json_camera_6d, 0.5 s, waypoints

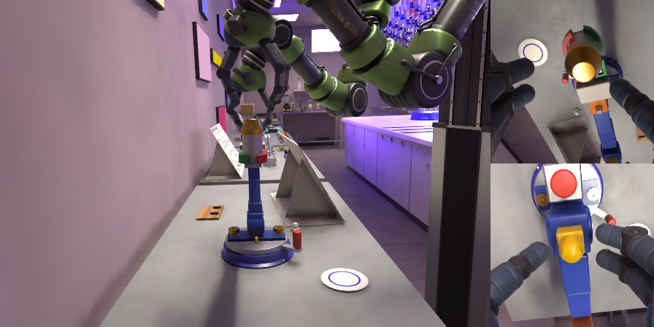R 19 -98 937, 8 98 18, 100 -7 -6, 37, tips 0 -28 145, 12 27 146, -12 26 146. L 17 -120 649, 10 96 25, -92 -1 40, 60, tips 0 39 146, 12 -38 147, -12 -38 147. Base. Camera 415, -4 -98 -18
{"right": {"position": [0.019, -0.098, 0.937], "rotation": [0.043, -0.183, 0.982, 0.996, -0.074, -0.058], "gripper": 0.037, "thumb": [0.000, -0.028, 0.145], "index": [0.012, 0.027, 0.146], "middle": [-0.012, 0.026, 0.146]}, "left": {"position": [0.017, -0.120, 0.649], "rotation": [-0.384, 0.265, -0.885, -0.918, -0.010, 0.395], "gripper": 0.060, "thumb": [0.000, 0.039, 0.146], "index": [0.012, -0.038, 0.147], "middle": [-0.012, -0.038, 0.147]}, "base": [0.000, 0.000, 0.000]}

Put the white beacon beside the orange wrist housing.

{"right": {"position": [0.029, -0.151, 0.962], "rotation": [0.119, -0.192, 0.974, 0.991, -0.029, -0.127], "gripper": 0.037, "thumb": [0.000, -0.028, 0.145], "index": [0.012, 0.027, 0.146], "middle": [-0.012, 0.026, 0.146]}, "left": {"position": [0.081, -0.090, 0.581], "rotation": [-0.299, 0.181, -0.937, -0.954, -0.018, 0.301], "gripper": 0.099, "thumb": [0.000, 0.059, 0.146], "index": [0.012, -0.058, 0.147], "middle": [-0.012, -0.058, 0.147]}, "base": [0.000, 0.000, 0.000]}
